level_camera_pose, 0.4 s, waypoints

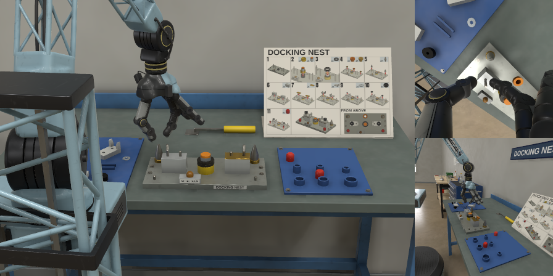R -142 628 1489, 1 100 0, 79 -1 61, 24, tips 0 -26 176, 30 121 161, 0 22 177, -30 121 160. Base. Camera 750, 0 40 92, 100 1 0
R465657622501600500579499561024t500500500i500500500m500500500r500500500 B500500500

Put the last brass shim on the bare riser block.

R427664625499600500543500590027t500500501i500505495m500503501r500505496
